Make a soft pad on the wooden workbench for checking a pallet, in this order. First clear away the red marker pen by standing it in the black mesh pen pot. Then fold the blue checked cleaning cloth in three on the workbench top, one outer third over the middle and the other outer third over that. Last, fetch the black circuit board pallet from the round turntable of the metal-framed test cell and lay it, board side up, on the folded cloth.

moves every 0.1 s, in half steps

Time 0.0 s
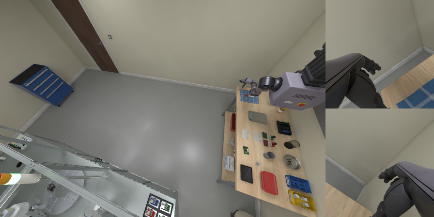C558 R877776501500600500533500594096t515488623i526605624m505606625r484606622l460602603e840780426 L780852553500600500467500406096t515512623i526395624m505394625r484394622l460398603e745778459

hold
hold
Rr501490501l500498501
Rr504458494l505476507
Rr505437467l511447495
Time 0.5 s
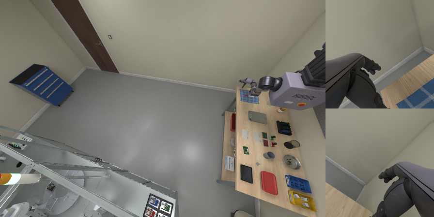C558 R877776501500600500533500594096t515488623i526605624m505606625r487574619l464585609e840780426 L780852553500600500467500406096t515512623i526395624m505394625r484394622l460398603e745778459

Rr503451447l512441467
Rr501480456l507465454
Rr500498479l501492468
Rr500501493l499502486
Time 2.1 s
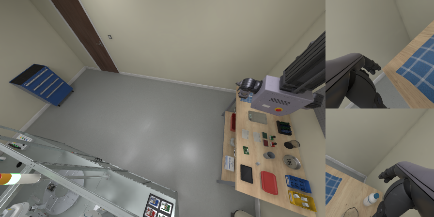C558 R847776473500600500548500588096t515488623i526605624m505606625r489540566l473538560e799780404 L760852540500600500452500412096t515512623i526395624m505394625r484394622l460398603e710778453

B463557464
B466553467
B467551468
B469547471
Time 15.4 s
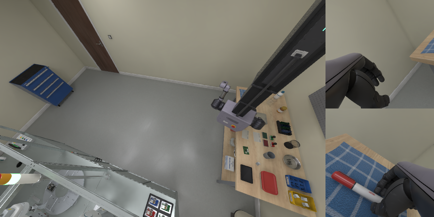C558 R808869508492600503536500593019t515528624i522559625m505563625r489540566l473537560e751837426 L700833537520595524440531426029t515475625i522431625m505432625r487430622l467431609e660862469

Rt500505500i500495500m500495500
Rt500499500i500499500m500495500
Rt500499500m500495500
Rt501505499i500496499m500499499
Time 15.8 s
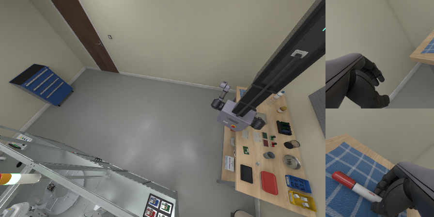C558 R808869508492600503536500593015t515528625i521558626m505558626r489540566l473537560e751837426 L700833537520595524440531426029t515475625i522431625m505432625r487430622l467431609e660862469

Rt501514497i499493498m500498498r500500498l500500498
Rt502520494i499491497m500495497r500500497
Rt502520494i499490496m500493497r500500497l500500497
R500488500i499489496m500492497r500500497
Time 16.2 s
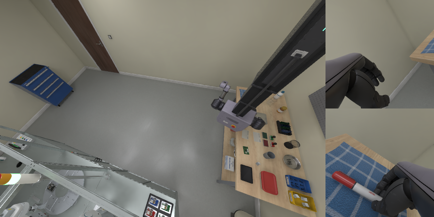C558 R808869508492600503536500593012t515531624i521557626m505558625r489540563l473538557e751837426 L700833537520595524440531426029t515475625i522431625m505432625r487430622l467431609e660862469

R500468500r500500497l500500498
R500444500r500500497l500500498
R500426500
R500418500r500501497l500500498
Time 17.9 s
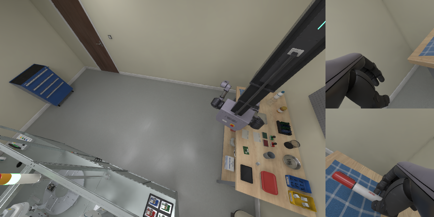C558 R813842504492600504541500591011t514531625i521557626m505558625r488543556l472540551e755826430 L706833540521595522436531430029t515475625i522431625m505432625r487430622l467431609e663862474

B516528450
B519531443
B522535435
B524538429
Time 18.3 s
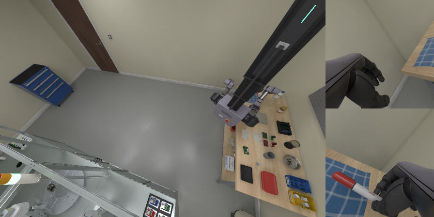C558 R825841492493600505556500583011t514531625i521557626m505558625r488543556l472540551e755826429 L727833546524595519425530441029t515475625i522431625m505432625r487430622l467431609e672862488

B525540425
B527542422
B527543421
B527543420
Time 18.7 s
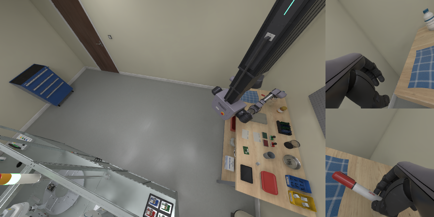C558 R839841473494600507574500567011t514531625i521557626m505558625r488543556l472540551e756826428 L755833548528595512413530460029t515475625i522431625m505432625r487430622l467431609e689862504

B526541422
B525539427
B524538430
B522535436
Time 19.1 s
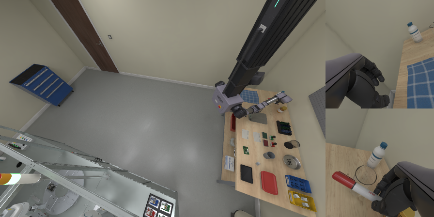C558 R848841452496600508587500549011t514531625i521557626m505558625r488543556l472540551e757826427 L783833544530595506407530481029t515475625i522431625m505432625r487430622l467431609e709862516

B519531443
B516526452
B512521461
B509517469
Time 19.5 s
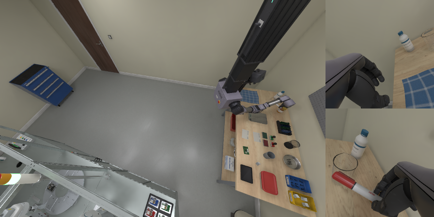C558 R851841437497600508594500535011t514531625i521557626m505558625r488543556l472540551e757826426 L801833537530595501405530496029t515475625i522431625m505432625r487430622l467431609e723862521

B506511481
B503505492
hold
hold
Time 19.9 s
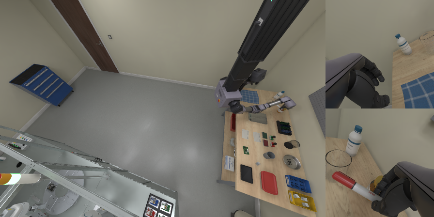C558 R851841433497600508595500532011t514531625i521557626m505558625r488543556l472540551e757826426 L805833536531595500405531499029t515475625i522431625m505432625r487430622l467431609e727862523

hold
hold
R496490482494502500500
R488480462487506500500
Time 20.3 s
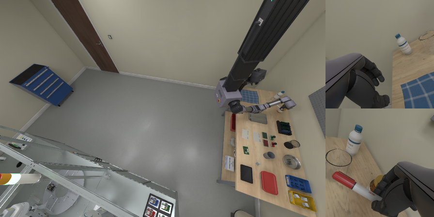C558 R851841432497600506595501531011t514531625i521557626m505558625r488543556l472540551e757826425 L805833536531595500405531499029t515475625i522431625m505432625r487430622l467431609e727862523

R483472440481510500500
R479468429475512501500
R475460420472514499500
R475460418473514501500
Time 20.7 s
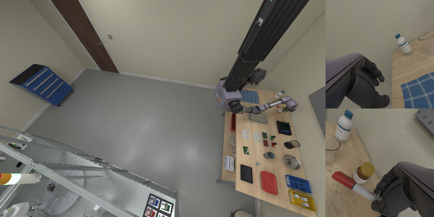C558 R846833417498599490597504523011t514531625i521557626m505558625r488543556l472540551e758827423 L805833536531595500405531499029t515475625i522431625m505432625r487430622l467431609e727862523

R476460415471514502500
R475460413469514503500
R476464415470514500500
R475466411470514500500
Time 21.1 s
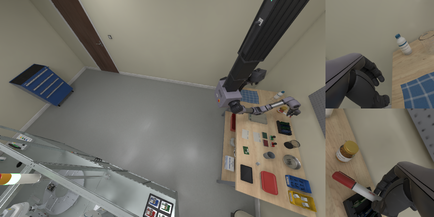C558 R841825397495595469599508511011t515531625i521557626m505558625r488543556l472540551e758826419 L805833536531595500405531499029t515475625i522431625m505432625r487430622l467431609e727862523

R474472409468514501500
R475474411468514501500
R474478409468516501500
R474482409468516501500
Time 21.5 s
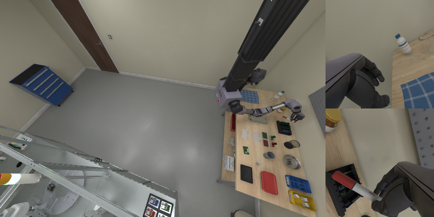C558 R835819377491586449600509498011t515531625i521557626m505558625r488543556l472540551e758827412 L805833536531595500405531499029t515475625i522431625m505432625r487430622l467431609e727862523

R473484408467516501500
R473484408467514501500
R476484409468514501500
R475484407468516501500
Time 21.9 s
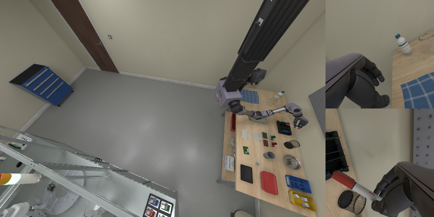C558 R829815356483571432598508484011t515531625i521557626m505558625r488543556l472540551e756830404 L805833536531595500405531499029t515475625i522431625m505432625r487430622l467431609e727862523

R475486407468516501500
R475486407468514501500
R476488415470514500500
R479488425475512501500
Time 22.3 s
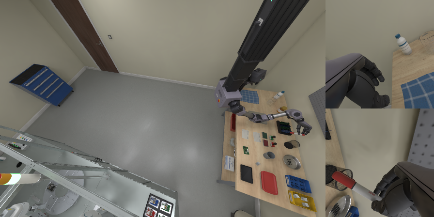C558 R823811336475554420596503472011t515531625i521557626m505558625r488543556l472540551e753832395 L805833536531595500405531499029t515475625i522431625m505432625r487430622l467431609e727862523

R484492442481508500500
R490494459485506501500
R494496479491504499500
hold
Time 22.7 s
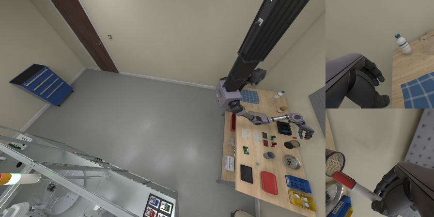C558 R820809326470545416594500467011t515531625i521557626m505558625r488543556l472540551e751833389 L805833536531595500405531499029t515475625i522431625m505432625r487430622l467431609e727862523

R500500500
hold
R503502497
R516508486
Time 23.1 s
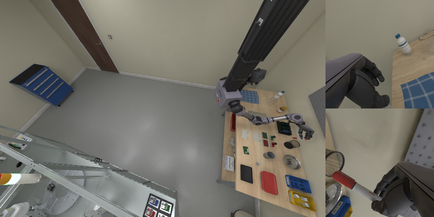C558 R821809326471545416594499467011t515531625i521557626m505558625r488543556l472540551e751833389 L805833536531595500405531499029t515475625i522431625m505432625r487430622l467431609e727862523

R532514471
R545520460t504519494i499488495m500494497l500501500
R548528455
R530536466
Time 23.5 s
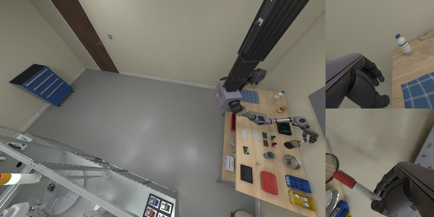C558 R830815317470545416594500466011t515531625i521557626m505557625r488543556l472540551e754827387 L805833536531595500405531499029t515475625i522431625m505432625r487430622l467431609e727862523

R508538482500498500500
R500526494
hold
hold
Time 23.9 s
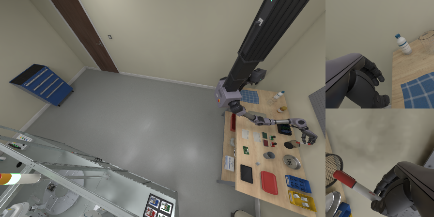C558 R830819315470545416594500467011t516531625i521557626m505557625r488543556l472541551e753828386 L805833536531595500405531499029t515475625i522431625m505432625r487430622l467431609e727862523

hold
hold
R499520503
R501542504t502519494i499488496m500495498
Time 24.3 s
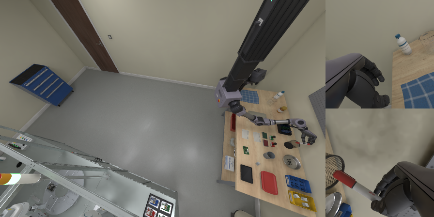C558 R830820315471545416594500467011t516531625i521557626m505557625r488543556l472541551e753829386 L805833536531595500405531499029t515475625i522431625m505432625r487430622l467431609e727862523

R503562508
R503570509
R504574511
R504566511
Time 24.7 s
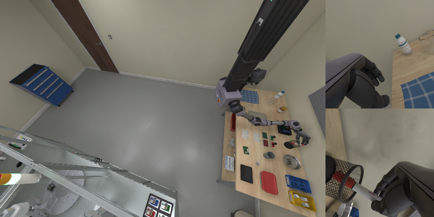C558 R831835317471545416594500467011t515531625i521557626m505558625r488543556l472541551e750835387 L805833536531595500405531499029t515475625i522431625m505432625r487430622l467431609e727862523

R503556509
R503540508
R501522504
hold
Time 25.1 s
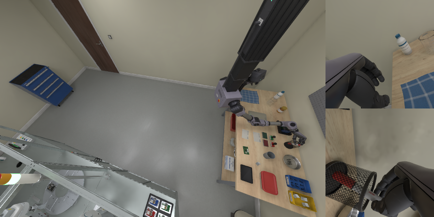C558 R832844319471545416594500467011t515531625i521557626m505558625r488543556l472541551e748838389 L805833536531595500405531499029t515475625i522431625m505432625r487430622l467431609e727862523

hold
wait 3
R500504500500502500500
R500508500
R500512500
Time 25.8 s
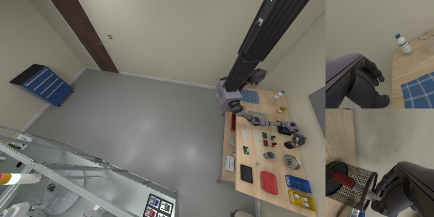C558 R832845319470545416594500466011t515531625i521557626m505558625r488543556l472541551e748837389 L805833536531595500405531499029t515475625i522431625m505432625r487430622l467431609e727862523

R500512500
R500512500
R500510500
R500498500
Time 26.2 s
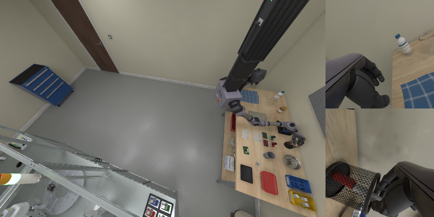C558 R832846319470545416594499466011t514531625i521557626m505558625r488543556l472541551e748838389 L805833535531595500405531499029t515475625i522431625m505432625r487430622l467431609e727862523

R499498503
hold
hold
hold
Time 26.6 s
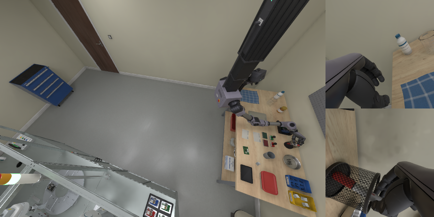C558 R832846319470545416594500466011t515531625i521557626m505558625r488543556l472541551e748838389 L805833536531595500405531499029t515475625i522431625m505432625r487430622l467431609e727862523

hold
Rt501514496i499491497m500496499
Rt500505499i500497499m500499500
Rt500499500i500501500m500500499
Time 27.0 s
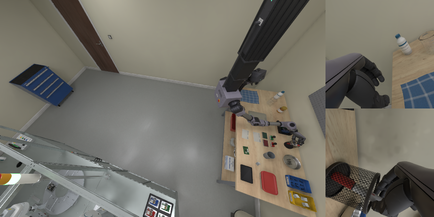C558 R832846319470545416594500466013t514530625i521557626m505558626r488543556l472541551e748838389 L805833536531595500405531499029t515475625i522431625m505432625r487430622l467431609e727862523

Rm500500499
Ri500501500m500501500
Rt501500500i500501500m500501500
Rt500497500i500503500m500503500
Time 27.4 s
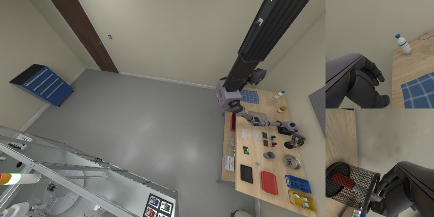C558 R832846319470545416594500466016t515529625i521559626m505560625r488543556l472541551e748838389 L805833536531595500405531499029t515475625i522431625m505432625r487430622l467431609e727862523

Rt500494500i501507500m500507500r500499503l500499502
Rt500493499i501510499m500509500r500499505l501498505
Rt500497499m500506500r500499505l501497505
Rt500501500r500499505l500498505
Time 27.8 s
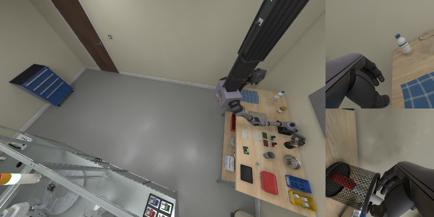C558 R832846319470545416594500466031t515523624i522568625m505568625r488542561l473538555e748838389 L805833536531595500405531499029t515475625i522431625m505432625r487430622l467431609e727862523

Ri500501500r500499504l500499504
R501496502r500499504l500500503
R503478508
R506456517
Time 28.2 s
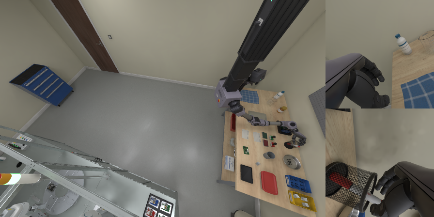C558 R832843320470545416594500466030t515524625i522569625m505569625r489541566l473537559e749837389 L805833536531595500405531499029t515475625i522431625m505432625r487430622l467431609e727862523

R507438531504498501500
R504432545508496499500
R496448559518492498500
R488466568528486496500
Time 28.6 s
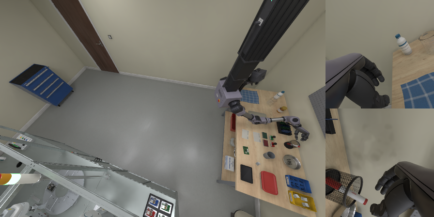C558 R832831331475554419596502471029t515524625i522569625m505569625r489541566l473537559e751835393 L805833536531595500405531499029t515475625i522431625m505432625r487430622l467431609e727862523

R483480572532484495500
R482484574534484494500
R481486573535486496500
R483484570535486496500
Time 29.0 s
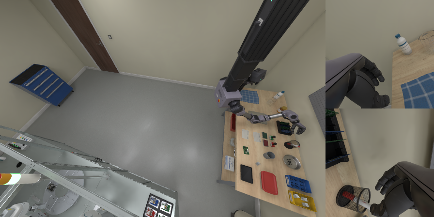C558 R829828347487573433599503484029t515524625i522569625m505569625r489541566l473537559e750838397 L805833536531595500405531499029t515475625i522431625m505432625r487430622l467431609e727862523

R483484570534484494500
R483486570534484494500
R482492574537486495500
R483496578537486495500
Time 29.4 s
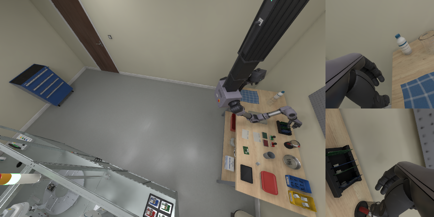C558 R826826362496586450600501495029t515524625i522569625m505569625r489541566l473537559e750839399 L805833536531595500405531499029t515475625i522431625m505432625r487430622l467431609e727862523

R485506584535484496500
R484518591535484496500
R483526595535484496500
R485530599537484495500
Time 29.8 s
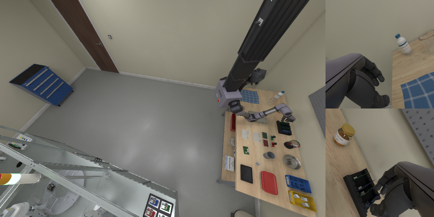C558 R822830385506597475600496509029t515524625i522569625m505569625r489541566l473537559e747844404 L805833536531595500405531499029t515475625i522431625m505432625r487430622l467431609e727862523

R484530597535486496500
R484530597535486496500
R486530590535486496500
R489526581530486496500
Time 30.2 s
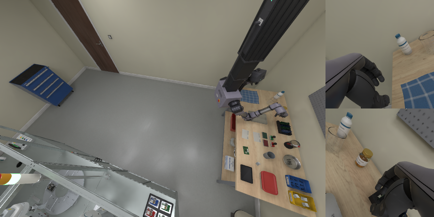C558 R819836406511599500598490518029t515524625i522569625m505569625r489541566l473537559e742851412 L805833536531595500405531499029t515475625i522431625m505432625r487430622l467431609e727862523

R491520563524490496500
R493516547518492498500
R498510524
hold
